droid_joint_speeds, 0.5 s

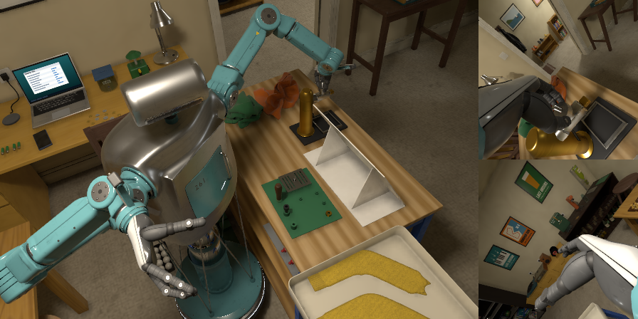R joints 31 103 25 137 -115 77 -12, 408 -357 642, 93 37 0, 35 -89 -29, 96, tips 15 -12 123, 21 106 124, 4 106 125. L joints 1 119 -34 96 90 -78 135, 243 672 237, 0 0 -100, 69 -72 0, 26, tips 16 -25 124, 23 -67 125, 6 -67 125. Torso joints 372. Base. Camera 696 -556 1223, -42 54 -73, 85 51 -11

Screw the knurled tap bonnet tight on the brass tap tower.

[0.00, 0.01, 0.01, 0.00, 0.01, 0.00, 0.00, 0.00, 0.000, 0.000, 0.000, 0.000, 0.000, 0.000, 0.000, 0.000, 0.000, 0.58, 0.38, -0.94, 0.50, -0.88, 1.54, -1.14, 0.88, 0.000, 0.000, 0.000, 0.000, 0.000, 0.000, 0.000, 0.000, 0.000, -0.002, 0.000, 0.000, 0.000]
